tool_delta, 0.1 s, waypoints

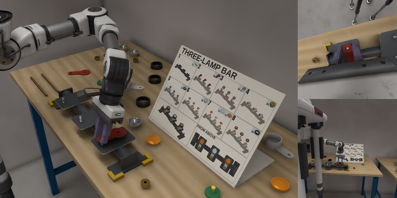R -152 622 757, -26 95 -18, -58 0 81, 30. Base. Camera 711, 0 54 84, 100 1 0

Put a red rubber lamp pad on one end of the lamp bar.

R499500502500499500470 B500500500
